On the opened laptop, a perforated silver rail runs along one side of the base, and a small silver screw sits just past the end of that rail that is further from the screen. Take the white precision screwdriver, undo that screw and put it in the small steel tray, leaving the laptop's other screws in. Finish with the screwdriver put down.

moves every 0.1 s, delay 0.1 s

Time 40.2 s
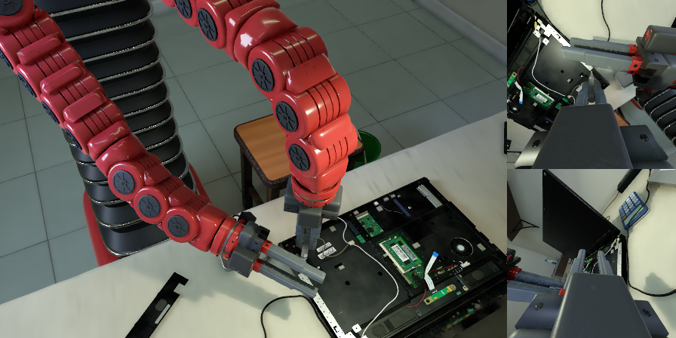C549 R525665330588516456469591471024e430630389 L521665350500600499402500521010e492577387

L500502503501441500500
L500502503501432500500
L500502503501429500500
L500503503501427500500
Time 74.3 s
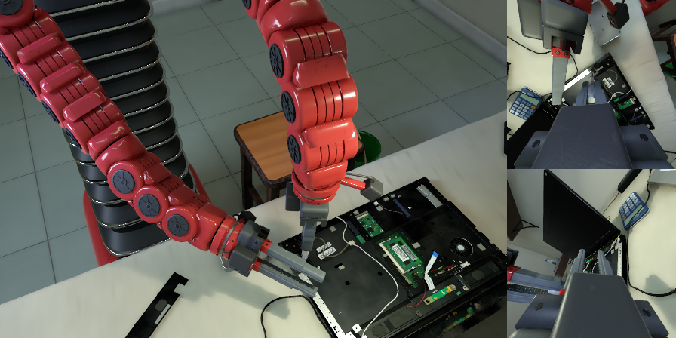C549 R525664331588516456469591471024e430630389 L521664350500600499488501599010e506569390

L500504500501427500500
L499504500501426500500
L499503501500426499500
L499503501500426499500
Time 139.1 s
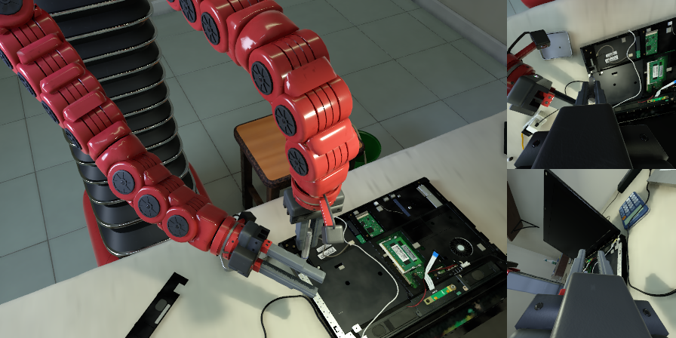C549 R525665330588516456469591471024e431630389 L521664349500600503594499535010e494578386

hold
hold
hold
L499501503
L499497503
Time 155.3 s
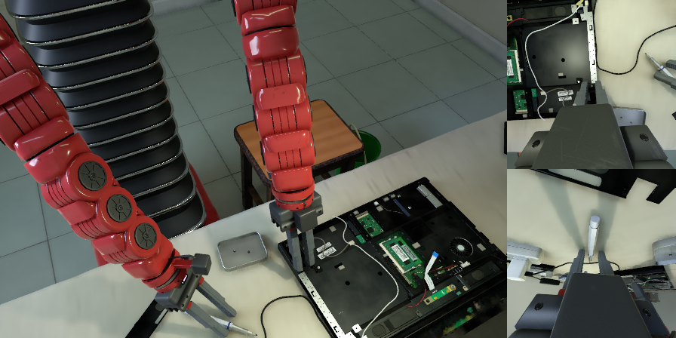C549 R487691325558579479534500594026e422598361 L522681349516594469412500453014e502578400

hold
hold
Re495507502
hold
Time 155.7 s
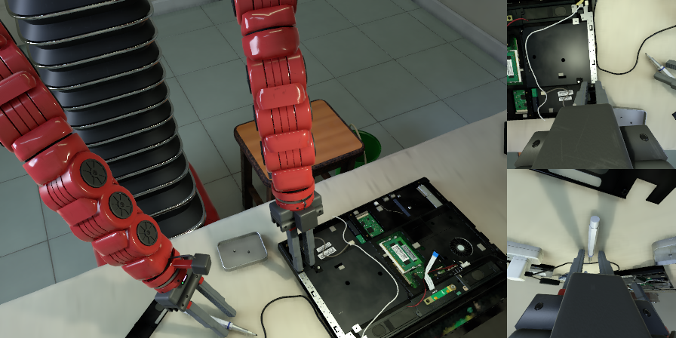C549 R487691326557579479534500594026e421599362 L522681349516594469412500453014e502578400

hold
Re496507502
hold
Re495509503
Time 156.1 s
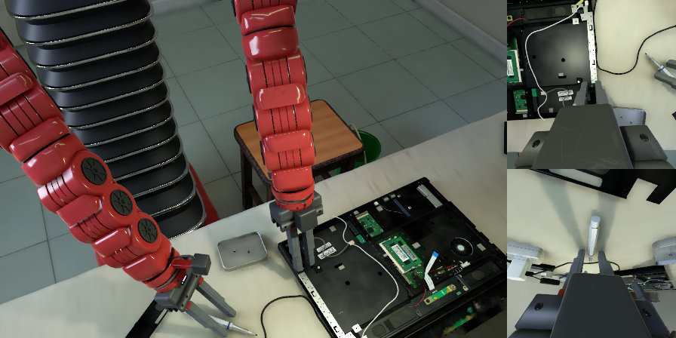C549 R487690325558579479534500594026e420601362 L522681349516594469412500453014e502578400

hold
Re495509503
hold
Re495510504
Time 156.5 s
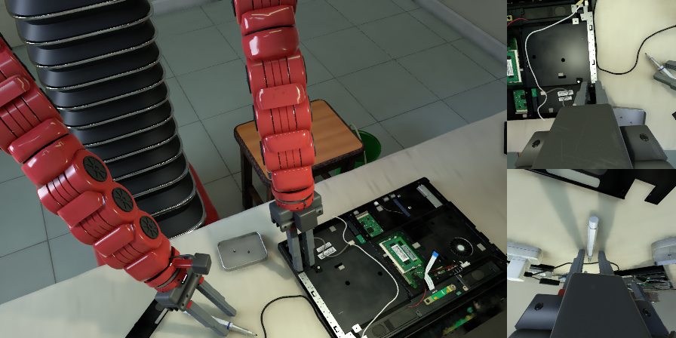C549 R487691326557579479534500594026e418602363 L522681349516594469412500453014e502578400

hold
Re494513507
hold
Re495516508
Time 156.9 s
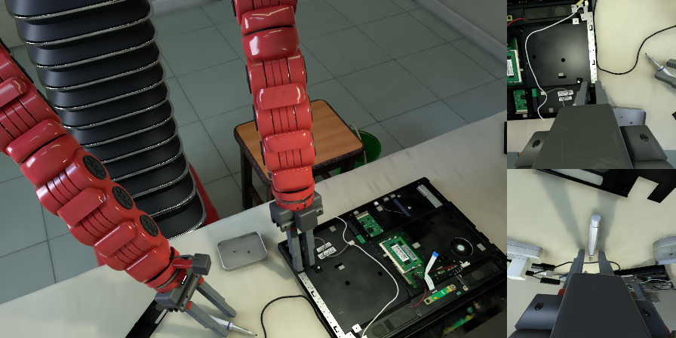C549 R487691326557579479534500594026e417605364 L522681349516594469412500453014e502578400

Re495517509
Re495519512
R499499502e496522515
R500498501e499524517
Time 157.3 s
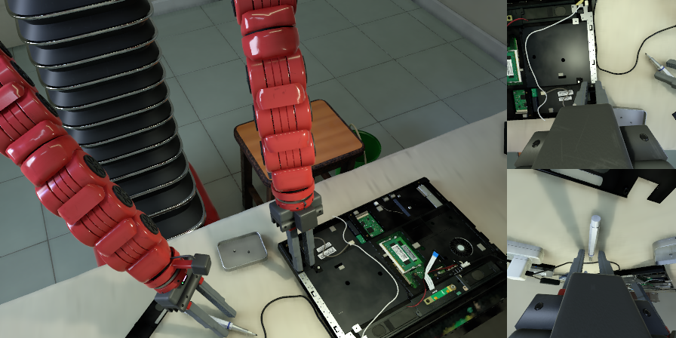C549 R487691326557579479534500594026e416609367 L522681349516594469412500453014e502578400

Re501525519
Re504525520
Re506523519
Re506520518
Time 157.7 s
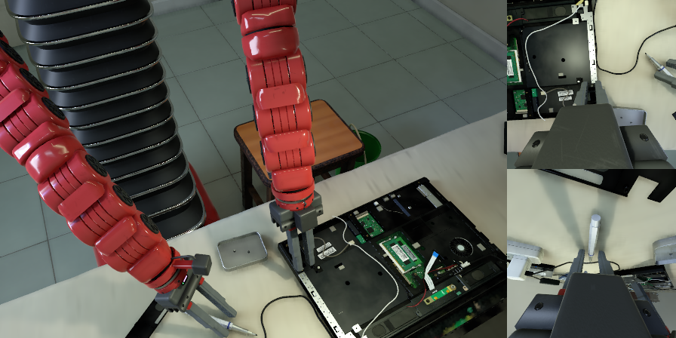C549 R487691325557579480534499594026e416616373 L522681349516594469412500453014e502578400

R499493503 L499501501
R500481501 L499504501e503510501
R494467503 L498508501e503513502
R484456506e504496525 L499510502e504516502
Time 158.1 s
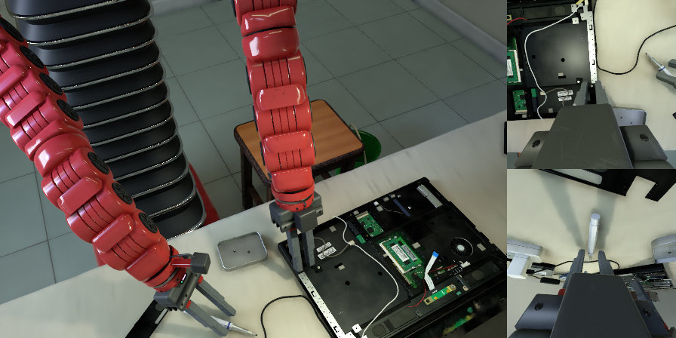C549 R487688325558579479534500594026e418620379 L522682349516594469412500453014e502579401

R473449509e504490530 L499509502e503514500
R463447510e503487530 L499507501e502510499
R459451510 L498504501500499500500e501509500
R460457509 L499502501e501507499
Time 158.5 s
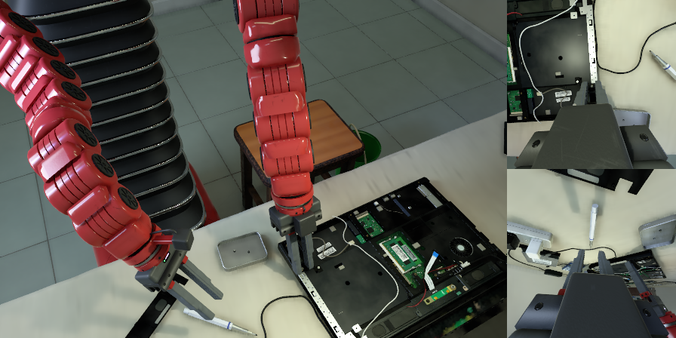C549 R479673328558579478534501594026e420618390 L522686349516594470412500453014e503582401

R470469509
R482481506
hold
hold
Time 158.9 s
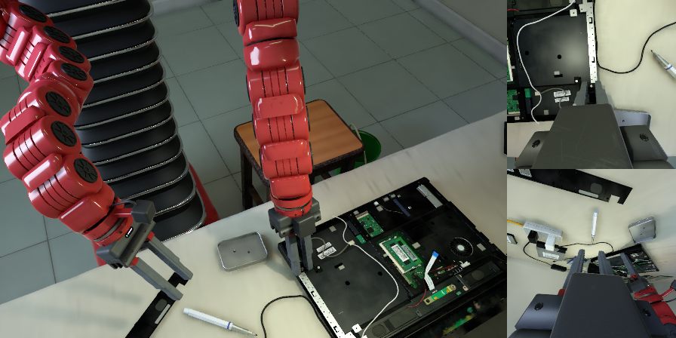C549 R470664331558579478535500594026e420616394 L521686349516594470412500453014e503583401

R499497500
hold
hold
hold
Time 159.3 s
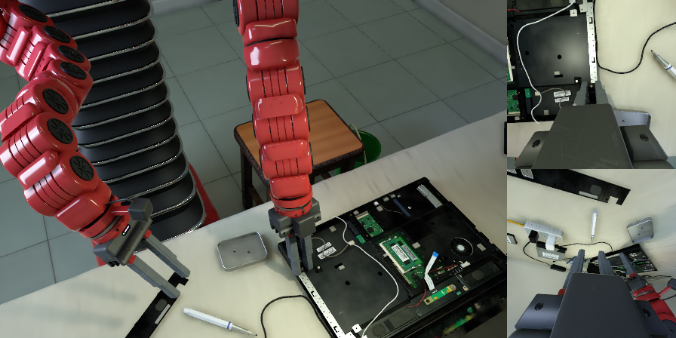C549 R470663331558579479534500594026e420615393 L522686349516594470412500452014e503583401

R500499500
R501499499
hold
hold
hold
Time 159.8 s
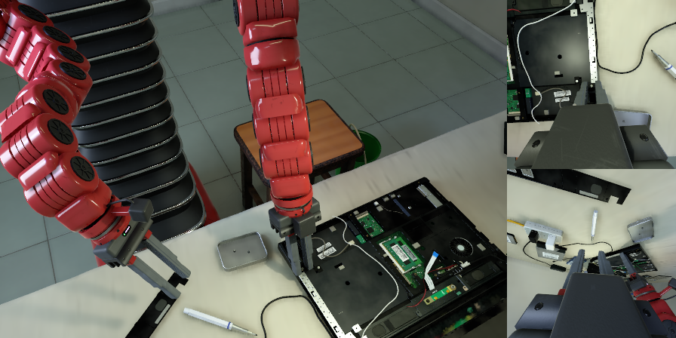C549 R470663330558579479534500594026e420615393 L522686349516594470412500452014e503583401

hold
L499499500500500500486
hold
hold
hold
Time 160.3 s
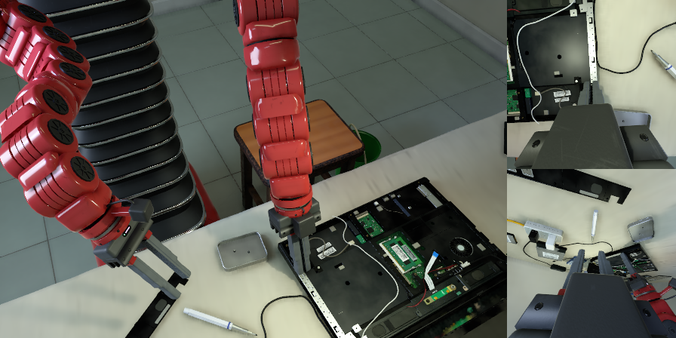C549 R470663330558579479534500594026e420615393 L521686349516594470412500452003e503583401

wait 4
Le502507503
L499499501e503509508
Le504515513
Le504518516
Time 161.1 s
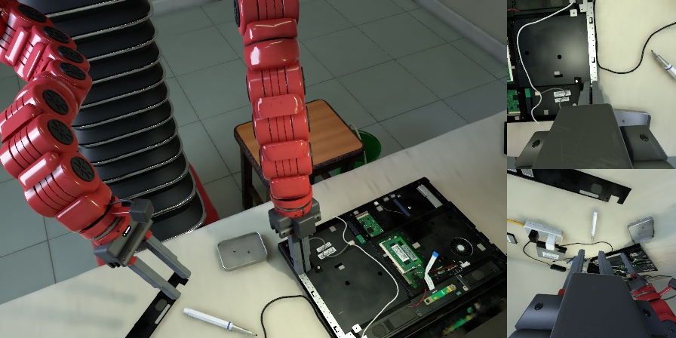C549 R470663330558579479534500594026e420615393 L521686349516594470412500452003e503584403

Le504520518
Le503521517
Le501523517
Le499525515
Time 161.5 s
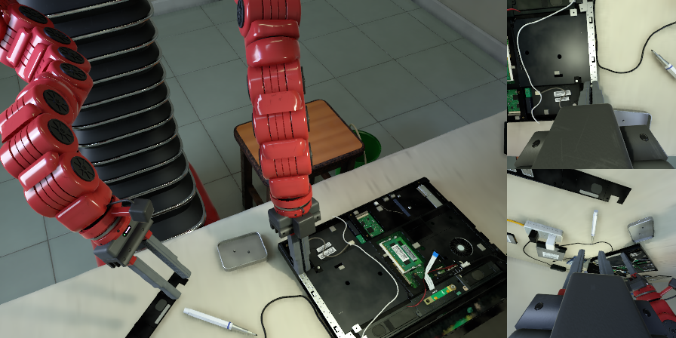C549 R470663330558579479534500594026e420615393 L521686349516594471412500452003e504590408

L499498500e496524513
Le493524512
Le491523510
Le488523509
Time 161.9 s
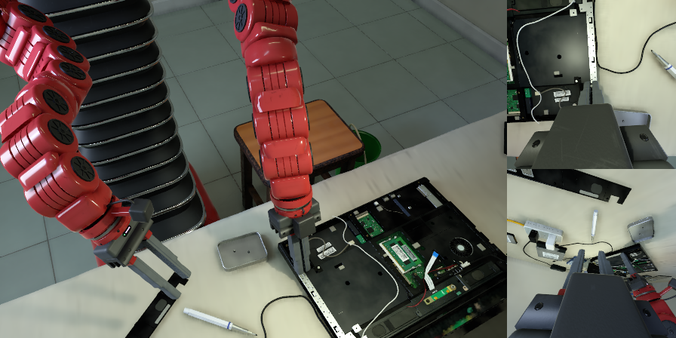C549 R470663330558579479534500594026e420615393 L521686349516594471412500453003e503597413

Le486522507
Le484521504
L500499500499500499500e481521502
Le479520500
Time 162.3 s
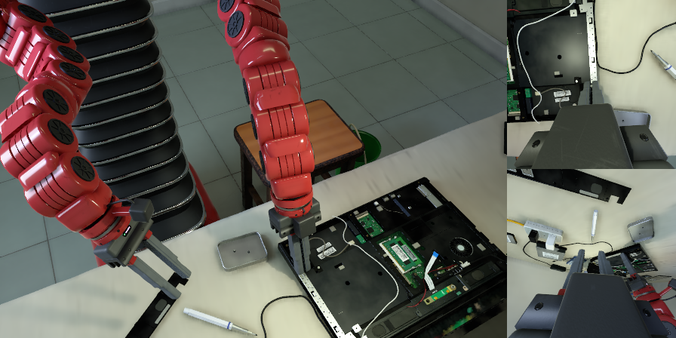C549 R470663330558579479534500594026e420615393 L521686349516594470412500453003e498603415

Le478519498
Le477517497
Le478516494
L499500501e479515493
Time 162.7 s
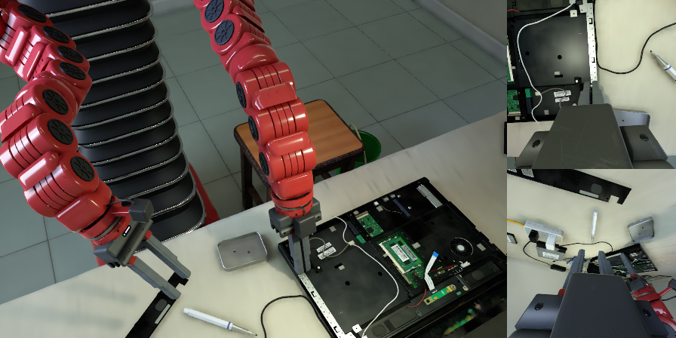C549 R470663330558579479534500594026e420615393 L521686349515594470412499453003e492608414

L499500501500500499500e481514493
Le483514493
Le486513492
hold
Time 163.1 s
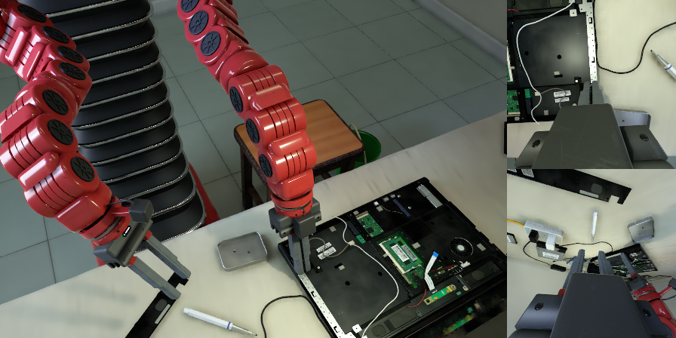C549 R470663330558579479534500594026e420615393 L521686349515594470412499453003e486612413

L499499501e492510494
Le493510497
L499497501
L499494501
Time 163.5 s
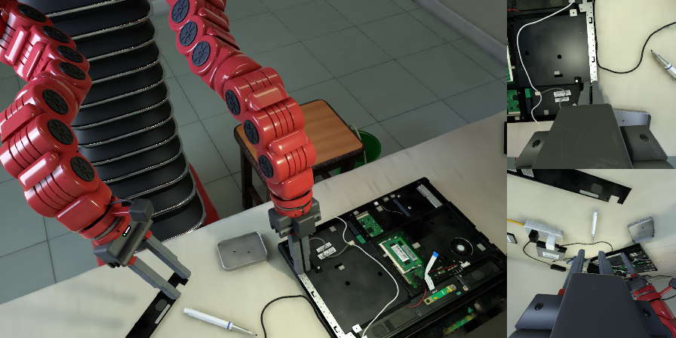C549 R470663330558579479534500594026e420615393 L521686349516594470412500453003e483615412

L496487503500501500500e491502497
Re498498499 L490482506500502500500e483500499
L477482513500505499500e466504502
L461488521500507499500e451505507
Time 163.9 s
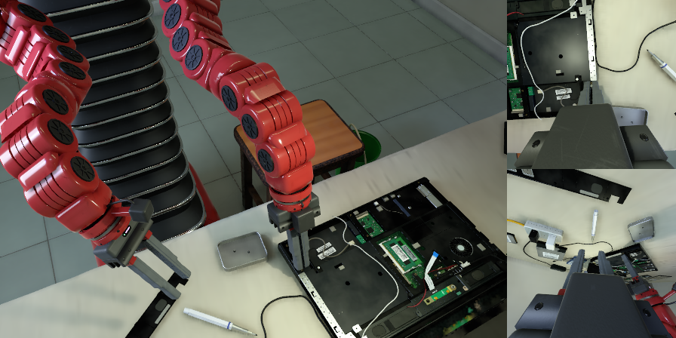C549 R470663330558579479534500594026e419615393 L519682351515594469411500454003e478616412

L451495528500508499500e440507512
L446501533501508500500
L449504533502506500500
L455506530502505500500
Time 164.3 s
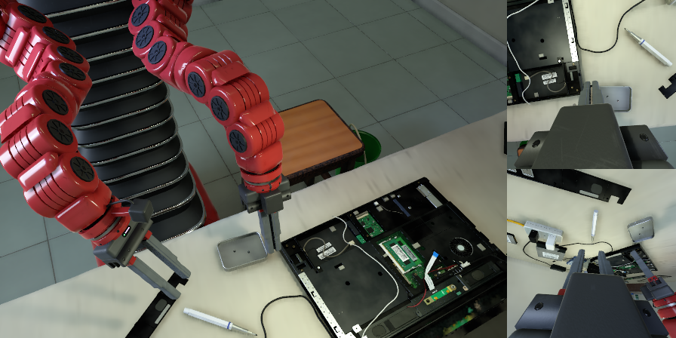C549 R470663330558579479534500594026e420615393 L504681359513594467407500462003e459618416

L466510523
L477512515501502500500
L487510508
hold
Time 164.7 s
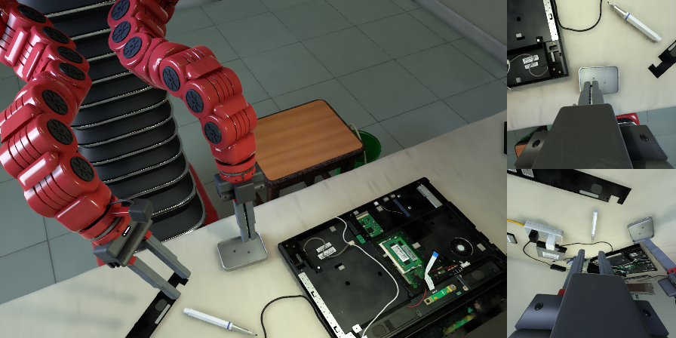C549 R470663330558579479534500594026e420615393 L495685365512594468406500465003e450620421

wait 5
L500499500
hold
hold
hold
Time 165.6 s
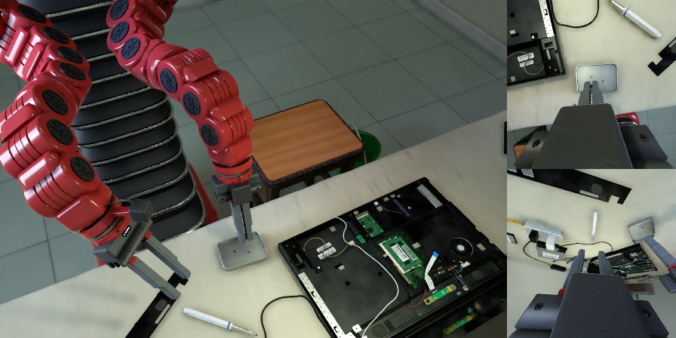C549 R470663330558579479534500594026e420615393 L495685365512594468406500465003e450620421

L500504501
L500508501
L500512501500501500500
L500513502
L500511502
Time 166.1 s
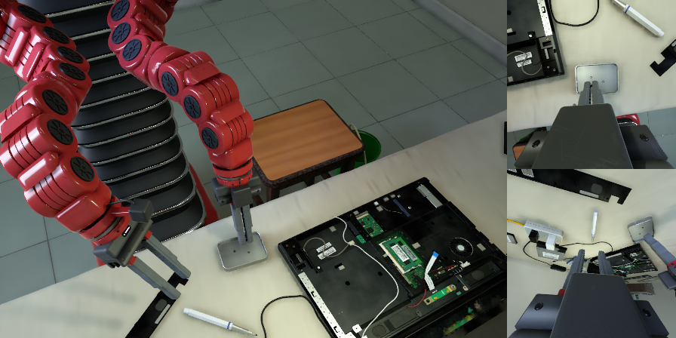C549 R470663330558579479534500594026e420615393 L495689365512594468406500465003e450622421

L500508501
hold
hold
hold
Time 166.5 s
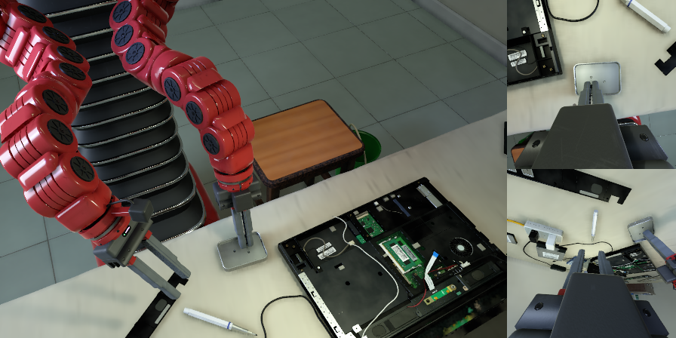C549 R470663330558579479534500594026e420615393 L495690365512594468406500466003e451623422

L500500501500500500514
L500500501500500500511
hold
hold
hold
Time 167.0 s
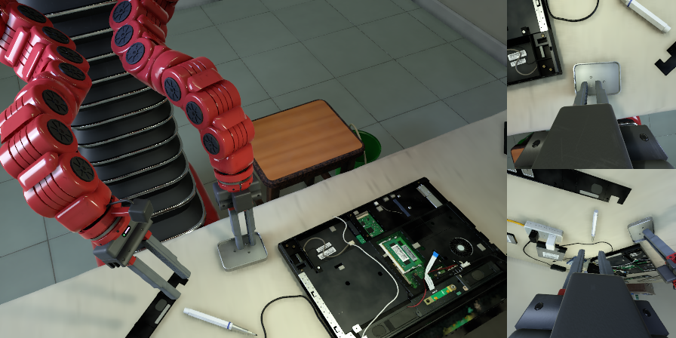C549 R470663330558579479534500594026e420615393 L495691365512594468406500466014e451623422

hold
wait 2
L499491501
L499481502
L498467505
